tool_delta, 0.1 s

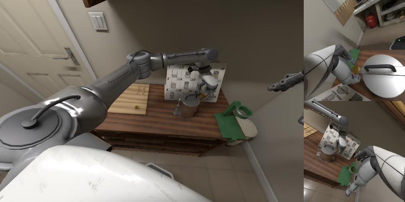R 400 237 186, 0 100 0, 18 0 98, 104, tips 9 -10 133, 25 112 135, 7 113 135, -11 113 131. L 323 478 435, 0 100 0, -63 0 77, 24, tips 14 -23 134, 16 -79 136, 7 -47 80, -11 -44 71. Base. Head 25 51. Camera 659, 0 78 63, 100 0 0

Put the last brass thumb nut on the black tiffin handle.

R500500500500500500500t500500500i500500500r500500500 L500500495500500500501t500501500i500499500m500500500r500500500 B500500500
